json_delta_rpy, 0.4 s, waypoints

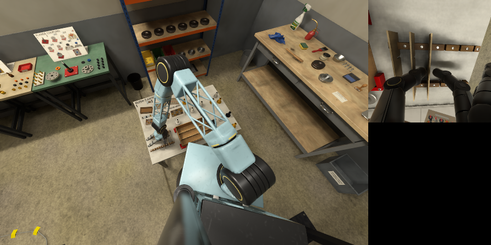R 295 491 48, -5 7 -100, -56 82 9, 14, tips 0 -20 176, 30 125 157, 0 17 178, -30 125 157. Base. Head 13 65. Camera 0 217 1136, 42 9 -90, 22 -98 0

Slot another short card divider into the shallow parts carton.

{"arm": {"position": {"x": 0.2, "y": 0.2, "z": 0.6}, "rotation": {"roll": 0.1, "pitch": 0.0, "yaw": 0.0}, "grip": 0.03, "thumb": {"thumb_x": 0.0, "thumb_y": 6.0, "thumb_z": 0.0}, "index": {"index_x": 0.0, "index_y": -0.1, "index_z": 0.1}, "middle": {"middle_x": 0.0, "middle_y": -5.0, "middle_z": 0.0}, "ring": {"ring_x": 0.0, "ring_y": 0.0, "ring_z": 0.1}}, "base": {"forward": 0.2, "left": 0.0, "turn_left": 0.0}}
